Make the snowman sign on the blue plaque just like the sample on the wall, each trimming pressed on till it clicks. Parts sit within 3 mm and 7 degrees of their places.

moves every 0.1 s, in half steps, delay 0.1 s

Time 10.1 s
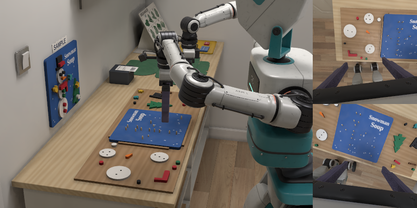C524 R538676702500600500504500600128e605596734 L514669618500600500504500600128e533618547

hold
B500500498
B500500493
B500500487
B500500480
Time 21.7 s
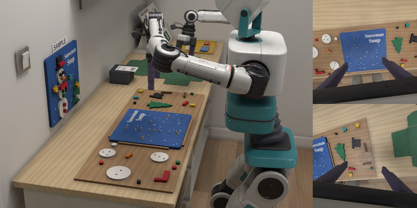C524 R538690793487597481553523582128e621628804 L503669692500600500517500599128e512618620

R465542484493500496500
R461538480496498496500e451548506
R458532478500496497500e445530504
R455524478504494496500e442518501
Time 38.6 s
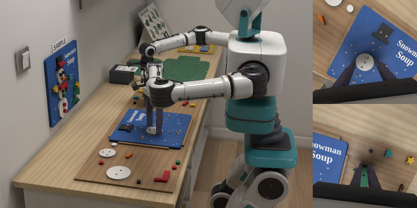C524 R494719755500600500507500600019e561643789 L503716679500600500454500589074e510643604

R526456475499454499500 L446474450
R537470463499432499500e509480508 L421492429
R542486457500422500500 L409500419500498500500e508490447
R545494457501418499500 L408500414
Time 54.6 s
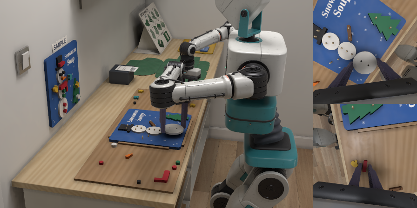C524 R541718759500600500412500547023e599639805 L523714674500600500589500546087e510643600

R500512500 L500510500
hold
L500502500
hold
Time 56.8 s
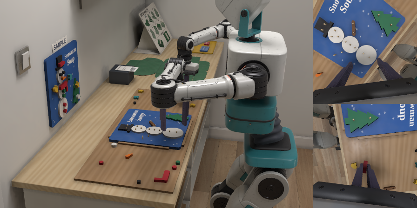C524 R536709753500600500410500544014e591638804 L524708667499600500585500552092e512640592

R417494413500490500500 L506502388499472499500
R417500413500490500500 L506502388499472499460
R416500411500490500500 L504500387499472499475
R416500411499490501500 L504502389499474499500
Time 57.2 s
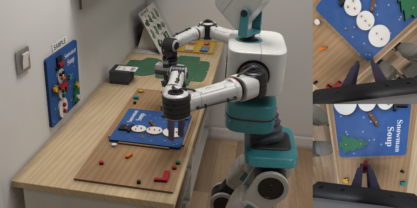C524 R518707734500600501408500538014e564637793 L525708643500600501573500569031e522639567

R416502411499492501500 L503508397499476499500
R415502413499492501500 L503520423497482500500
R415502413500490503500e431498406 L502530453497488500500
R415502413500490503500e440494400 L501520479
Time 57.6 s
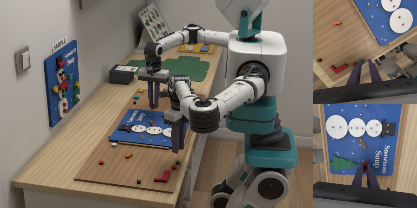C524 R500707714501600500405501532014e545638774 L526710621500600501559500580027e541639547

R415502413500490503500
R417502415500492503500 L500500500500500500500
R422502422497492503500
R441504443499494504500
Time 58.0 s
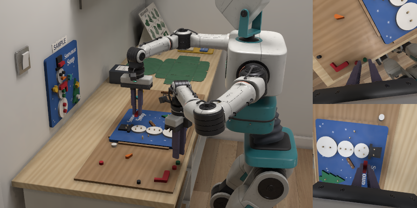C524 R485707697501600501403501526014e533638749 L526713619500600500557500582027e543640546

R463506466500496503500
R481510485
R493514496
hold
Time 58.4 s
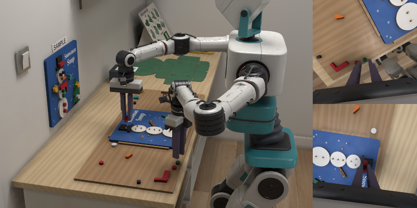C524 R474708685501600500402501522014e531639734 L526713619500600500557500582027e543640546

R499504501
hold
hold
R499514501 L499518501
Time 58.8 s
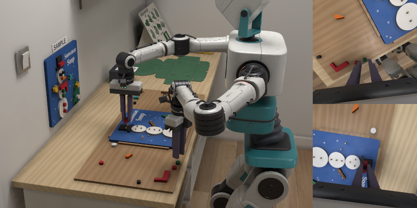C524 R474709685500600500402500522014e531639734 L526713619500600500557500582027e543640546

R499526501499500501493 L499534501
R499526501500500500493 L500534500
R501518501500500500493 L500526500
R501512499 L500518500
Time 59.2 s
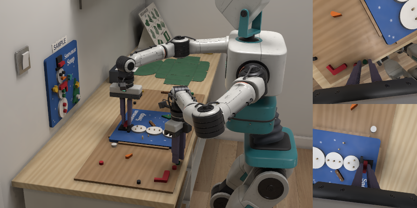C524 R474714686500600500402500522013e531642734 L526719619500600500557500582027e543642546

R500512500 L500510500
L500504500
L500502500
R500500500
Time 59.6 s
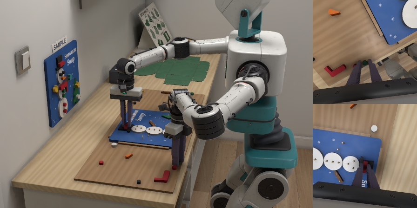C524 R474716685500600500402500522013e531643734 L526721619500600500557500582027e543643546

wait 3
R500506500
R500512500
R500510500
hold
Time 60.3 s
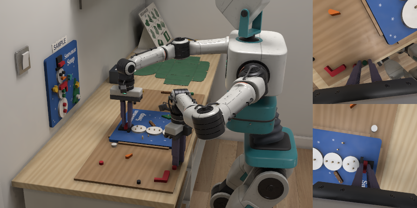C524 R474716685500600500402500522013e531643734 L526721619500600500557500582027e543643546

hold
R500510500500500500514
hold
R499508501
R499502501
R500496500500500500486
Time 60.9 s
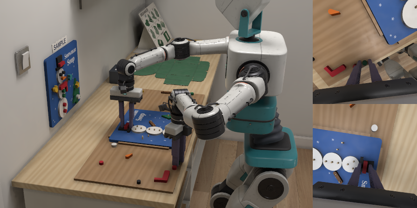C524 R474717686500600500402500522027e531644734 L526721619500600500557500582027e543643546

R500494500
hold
hold
hold
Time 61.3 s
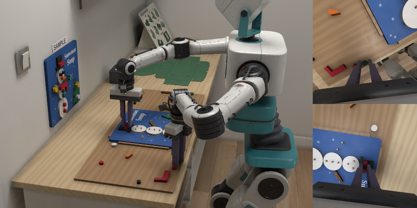C524 R474716686500600500402500522013e531643734 L526721619500600500557500582027e543643546

hold
hold
R500500500500500500504 L500500500500500500488
hold
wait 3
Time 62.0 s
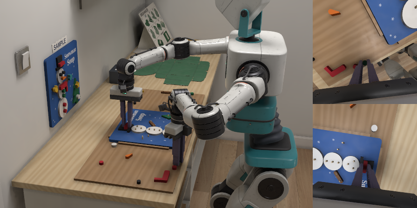C524 R474716686500600500402500522014e531643734 L526721619500600500557500582017e543643546

hold
R500490500e500486503 L500492500
R500468500 L500478500
R500460508500502500500 L497460509e492480503
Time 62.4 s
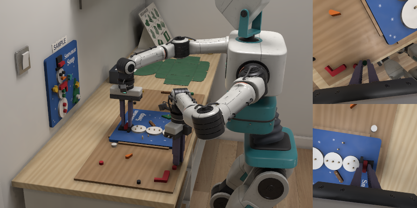C524 R474714686500600500402500522018e531642734 L526720619500600500557500582017e543643546

R502468524500504500500 L491448524
R505484554500510500523 L481450553
R509494590500516500500 L468458588
R510500616499522499500 L460472610
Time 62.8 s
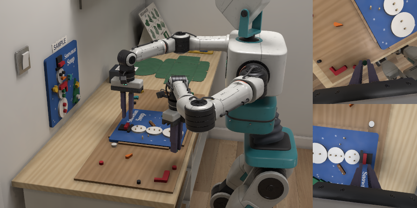C524 R474708694499600500404499527018e531639740 L523709627500600500557500582017e537639551

R513500624499524499500e532498595 L458486622e414498617
R513500624501524499500e536494588 L458498622e431496619
R513500624501524499500e541496579 L458500622
R513500624500524497500e541498571 L457502621
